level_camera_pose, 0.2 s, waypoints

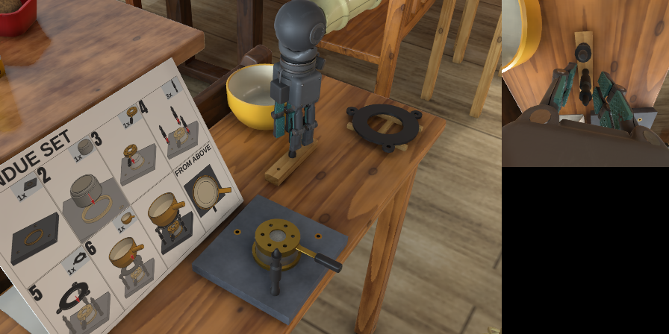R 82 688 879, 0 100 0, 57 0 -82, 40. Camera 770, 0 66 75, 100 0 0
R521672470500600500557500418040

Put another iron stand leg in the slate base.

R521672470500600500557500418002
